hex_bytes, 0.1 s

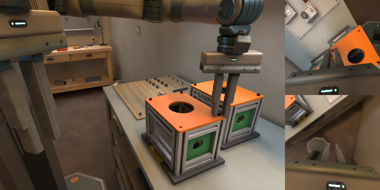R -152 149 193, 0 100 0, -32 0 -95, 20. L 212 238 403, 0 100 0, -99 0 13, 17. Base. Camera 422, -1 41 91, 100 3 0

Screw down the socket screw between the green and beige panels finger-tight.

800800800800800800D868057FC80180780755FDE5800800800
